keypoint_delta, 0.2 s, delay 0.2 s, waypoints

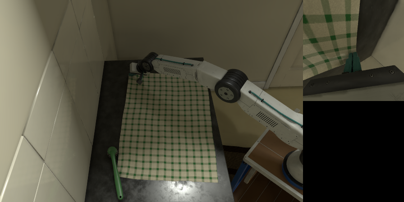R -148 1060 1073, -53 75 39, -85 -46 -26, 1. Camera 1096, -2 77 63, 100 3 0

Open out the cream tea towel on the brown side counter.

R500509502495497499503501501
